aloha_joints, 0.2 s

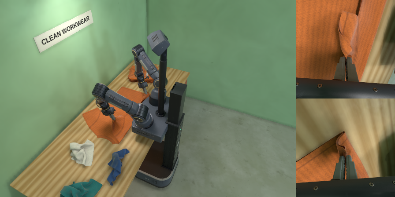R joints -3 47 -39 118 11 42 77, 258 -301 853, -43 17 -88, -82 34 47, 3. L joints 9 43 12 110 -29 55 -55, 347 176 899, -38 -5 -92, -92 -11 39, 3. Torso joints 580. Base. Camera -416 1068 2184, 31 -66 -68, -91 -42 -1
[0.150, 0.754, 0.208, 1.928, -0.501, 0.961, -0.953, 0.03, -0.049, 0.820, -0.676, 2.067, 0.193, 0.724, 1.340, 0.03, 0.580, 0.000, 0.000, 0.000]

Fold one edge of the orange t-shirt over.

[0.179, 0.868, 0.207, 1.791, -0.461, 1.058, -1.003, 0.00, -0.005, 0.874, -0.658, 1.983, 0.220, 0.827, 1.360, 0.00, 0.580, 0.000, 0.000, 0.000]
